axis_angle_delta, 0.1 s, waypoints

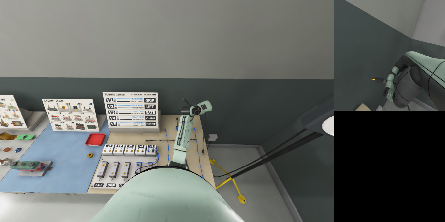R 719 -283 241, 50 -21 -84, 22 -91 36, 0, tips 23 46 128, 25 61 131, 8 54 76, -14 52 67. Base. Head 0 49. Camera 108 0 903, 66 0 -75, 0 -100 0

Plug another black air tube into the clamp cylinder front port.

position: -2.2 0.3 3.8; rotation: -0.91 0.10 0.40 4.9; gripper: 0.1; thumb: 0.3 2.1 -1.3; index: 0.5 -2.0 -1.6; middle: 0.0 -0.1 0.0; ring: 0.0 0.0 0.0
base: 0.0 0.0 0.0
